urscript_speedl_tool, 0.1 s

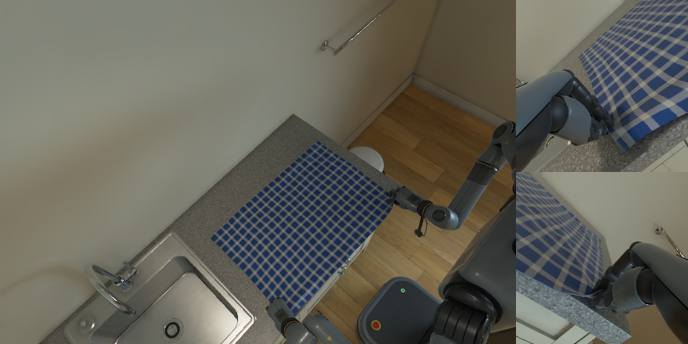R 399 1342 624, -21 89 39, -60 -44 67, 0, tips 15 42 125, 24 51 125, 6 53 126, -13 47 121. L -61 1332 216, -8 99 12, 61 15 -78, 0, tips 13 -44 123, 23 -47 124, 6 -51 126, -13 -47 121. Camera 2276, -9 86 50, 99 11 0

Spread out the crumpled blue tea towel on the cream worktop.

speedl(in_tool([0.000, 0.000, 0.000, 0.00, 0.00, 0.00]), a=5) # right
rq_move(255) # right
set_thumb([0.000, 0.000, 0.000]) # right
set_index([0.000, 0.000, 0.000]) # right
set_middle([0.000, 0.000, 0.000]) # right
set_ring([0.000, 0.000, 0.000]) # right
speedl(in_tool([0.000, 0.000, 0.000, 0.00, 0.00, 0.00]), a=5) # left
rq_move(255) # left
set_thumb([0.000, 0.000, 0.000]) # left
set_index([0.000, 0.000, 0.000]) # left
set_middle([0.000, 0.000, 0.000]) # left
set_ring([0.000, 0.000, 0.000]) # left
